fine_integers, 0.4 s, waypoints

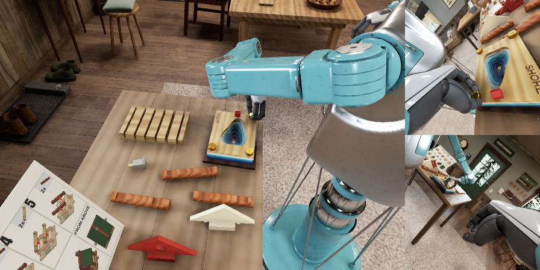R 340 -413 204, 16 30 -94, 47 81 34, 12, tips 16 33 125, 21 60 126, 4 60 125. L 371 117 70, 0 0 -100, 97 -25 0, 16, tips 15 -32 124, 24 -61 124, 6 -64 125. Base. Camera -130 717 748, 55 -42 -72, -60 -80 1
34006,-41302,20369,7800,29122,5107,1182,1554,3340,12468,2112,6042,12587,382,6002,12545,37105,11712,7049,-24821,-19245,-50,1642,1539,-3151,12370,2404,-6140,12412,616,-6445,12520,0,0,0

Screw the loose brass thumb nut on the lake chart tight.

33992,-41350,20350,7690,29148,4969,1121,1665,3484,12370,2112,6080,12583,309,5989,12558,37006,11430,7128,-15180,-27549,-74,2410,1545,-2525,12393,2374,-6747,12461,601,-6979,12518,29,8,2
